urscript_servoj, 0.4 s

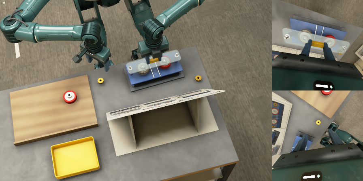R joints 96 52 -87 113 -84 96 -64, 416 -211 148, 0 0 -100, -82 -58 0, 71. L joints 96 14 -93 86 -84 88 65, 467 6 116, 0 0 -100, 11 99 0, 39. Torso joints 305. Base. Camera 1282 -344 1533, -44 14 -88, 38 92 -4
servoj([1.6749, 0.9110, -1.5120, 1.9687, -1.4579, 1.6782, -1.1221]) # right
rq_move(91) # right
servoj([1.6711, 0.2434, -1.6278, 1.4988, -1.4712, 1.5440, 1.1427]) # left
rq_move(164) # left
set_torso([0.305])
set_base([0.000, 0.000, 0.0000])

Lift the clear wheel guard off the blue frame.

servoj([1.6958, 0.2431, -1.6098, 1.4943, -1.4491, 1.5702, 1.1402]) # left
rq_move(204) # left
